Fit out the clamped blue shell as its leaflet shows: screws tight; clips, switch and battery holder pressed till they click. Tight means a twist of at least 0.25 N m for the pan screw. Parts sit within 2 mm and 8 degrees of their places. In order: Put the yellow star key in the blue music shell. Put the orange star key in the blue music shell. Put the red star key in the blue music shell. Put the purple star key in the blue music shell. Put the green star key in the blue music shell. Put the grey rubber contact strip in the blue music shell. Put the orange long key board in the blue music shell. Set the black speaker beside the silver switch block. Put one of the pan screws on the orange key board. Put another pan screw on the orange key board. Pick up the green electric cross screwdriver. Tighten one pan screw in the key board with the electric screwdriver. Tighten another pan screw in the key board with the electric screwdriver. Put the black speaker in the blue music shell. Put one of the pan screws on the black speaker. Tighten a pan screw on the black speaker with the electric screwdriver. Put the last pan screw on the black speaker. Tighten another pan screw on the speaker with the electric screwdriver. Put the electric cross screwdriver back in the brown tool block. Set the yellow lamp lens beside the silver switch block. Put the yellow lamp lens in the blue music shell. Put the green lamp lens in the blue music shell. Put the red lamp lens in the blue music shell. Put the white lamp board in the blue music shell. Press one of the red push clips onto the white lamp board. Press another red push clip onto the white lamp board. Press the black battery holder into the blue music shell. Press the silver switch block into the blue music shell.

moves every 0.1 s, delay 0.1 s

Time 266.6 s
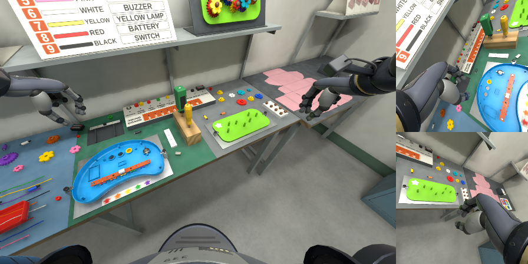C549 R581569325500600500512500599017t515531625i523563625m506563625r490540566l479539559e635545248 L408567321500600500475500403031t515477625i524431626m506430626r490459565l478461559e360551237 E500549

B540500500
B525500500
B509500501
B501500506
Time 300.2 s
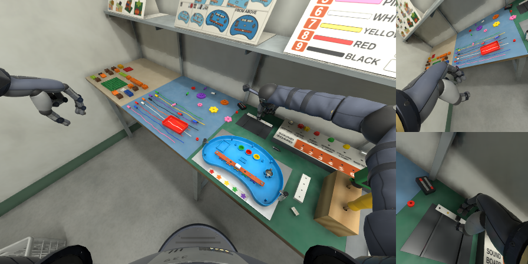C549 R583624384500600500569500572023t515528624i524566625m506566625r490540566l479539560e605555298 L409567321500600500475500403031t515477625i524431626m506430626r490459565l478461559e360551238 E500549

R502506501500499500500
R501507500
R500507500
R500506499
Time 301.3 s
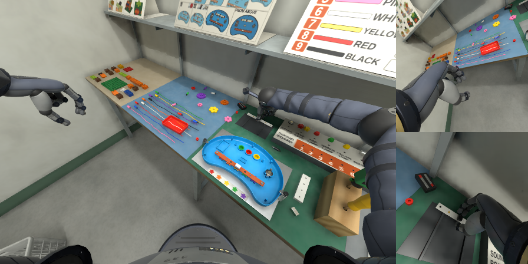C549 R583628384500600500568500573023t515528624i524566625m506566625r490540566l479539560e605557298 L409567321500600500475500403031t515477625i524431626m506430626r490459565l478461559e360551237 E500549

Rm500496500
Rt500503500i500496500
Rt500503500i500495500m500496500
Rm500496500
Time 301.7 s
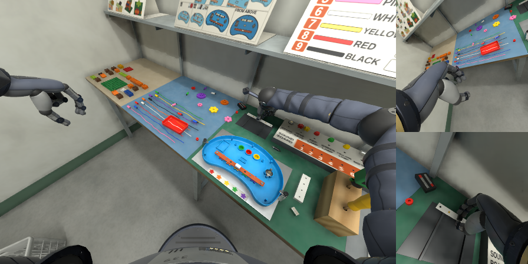C549 R583628384500600500568500573016t515531624i524562625m506562625r490540566l479539560e605557298 L409567321500600500475500403031t515477625i524431626m506430626r490459565l478461559e360551238 E500549

Rt500503500i500495500m500496500
Rt500503500i500495500m500496500
Rt500498500i500495500m500496500
R500499500t500501500i500499500m500499500
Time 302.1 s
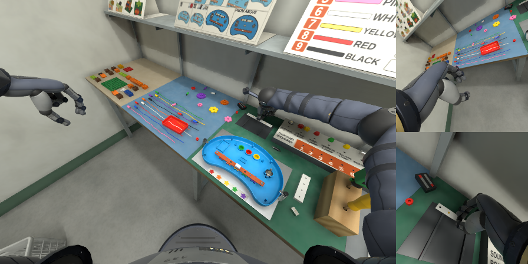C549 R583628384500600500568500573010t515532624i524557626m506557625r490540566l479539560e605557298 L409567321500600500475500403031t515477625i524431626m506430626r490459565l478461559e360551238 E500549

R500493500t500507498i499498499m500499499r500500498l500500498
R499486498t501509498r500500497
R495480489t501509498i499497499m500497499l500500497
R489479479i499496499r500500497e511486491 Le500500499
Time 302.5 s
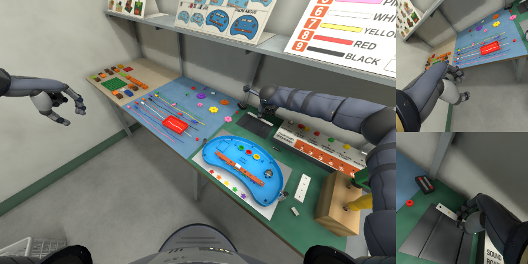C549 R582623382500600500568500573009t515534624i524557626m506558625r490540564l479539558e607555296 L408567321500600500475500403031t515477625i524431626m506430626r490459565l478461559e360551237 E500549

R483481467t500506498i499495498r500500497l501500498e514487488
R477485458500499500500r500500497l501501498e514489487
R474489453r500500497l501501498e512492488
R474492452e510495490 Le500501501
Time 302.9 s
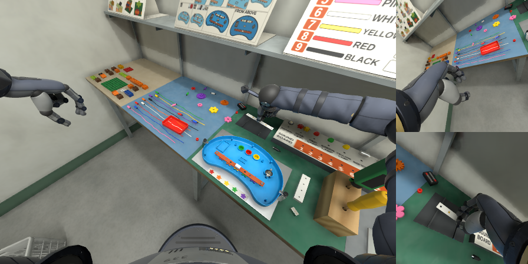C549 R574617368500600501568499574008t515533624i523557625m507557625r490540561l479540555e611551292 L408567321500600500475500403031t515477625i524431626m506430626r490459565l478461559e360551237 E500549

R474494452499499500500i500497499r500501498l500500498e508497492
R474495451e505498495
R474497450e502499498
R474498451499499500500r500501499l500501499e499500501
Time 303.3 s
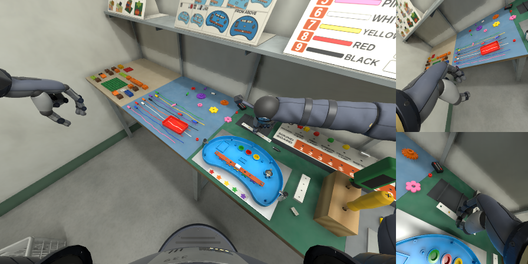C549 R563614347500600501567499574008t515533624i524556625m507557625r490541559l479540553e615550289 L408568321500600500475500403031t515477625i524431626m506430626r490459565l478461559e360551237 E500549

R477502457e497500504
R481505466
R487509477t501507499m499497498r499501499
R493512486
